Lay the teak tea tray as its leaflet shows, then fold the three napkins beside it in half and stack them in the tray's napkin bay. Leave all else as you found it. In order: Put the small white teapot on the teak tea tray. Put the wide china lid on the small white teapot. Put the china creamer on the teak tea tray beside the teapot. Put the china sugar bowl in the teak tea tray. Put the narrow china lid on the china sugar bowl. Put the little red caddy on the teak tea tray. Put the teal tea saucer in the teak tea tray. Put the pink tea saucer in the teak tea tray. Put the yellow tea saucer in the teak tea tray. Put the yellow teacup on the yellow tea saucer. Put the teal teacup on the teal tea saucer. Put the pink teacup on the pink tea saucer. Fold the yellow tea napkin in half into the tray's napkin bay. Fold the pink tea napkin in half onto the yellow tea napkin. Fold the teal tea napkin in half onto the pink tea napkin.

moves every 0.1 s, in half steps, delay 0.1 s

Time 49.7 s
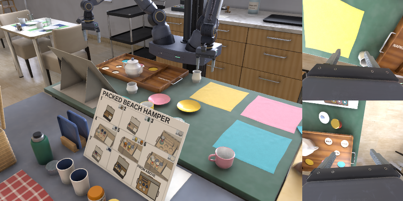C531 R395628664500600500412500548110e454533702 L576650581500600500410500544075e595520609

hold
hold
hold
L498500501
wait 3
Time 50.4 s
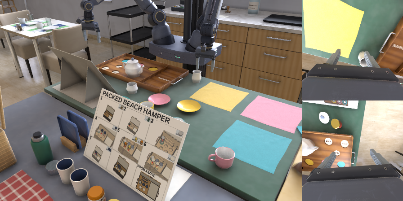C531 R395628664500600500412500548110e454533702 L575650581500600500410500544075e595521608

B499499500
B494492500
B486480500
B477467500
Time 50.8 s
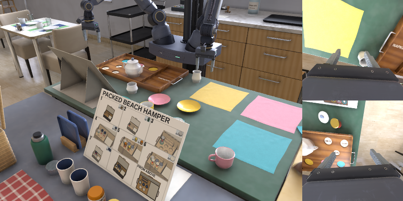C531 R394627669500600500412500548110e453533707 L574650586500600500410500544075e594520613

L499496508 B472460500
B471460500
B477468500
B485479500
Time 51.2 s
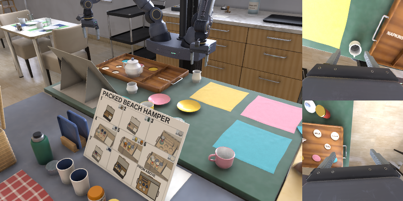C531 R388628689500600499412500548110e448533725 L568650605500600499410500544075e589521631

hold
hold
hold
hold
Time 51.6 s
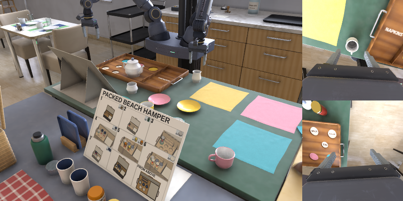C531 R388627688500600500412500547110e447533727 L568650605500600500410500544075e588521633

hold
hold
hold
hold
hold
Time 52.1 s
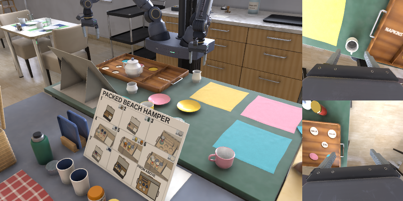C531 R388628689500600500412500548110e447533727 L568650606500600500410500544075e588521633

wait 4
L501506502
L501514502500500500503
L503522500
L503528500
